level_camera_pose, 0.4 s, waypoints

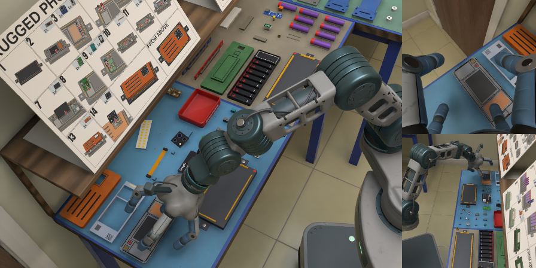R -181 972 450, -61 76 -23, 24 45 86, 116, tips 0 -66 158, 68 0 158, 0 68 158, -68 0 158. Base. Camera 1061, -6 81 58, 100 8 0
R455743362439576477524545586116t500500500i500500500m500500500r500500500 B500500500

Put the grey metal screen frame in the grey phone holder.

R447746366456571445477550584101t500505500i492500500m500492500r508500500
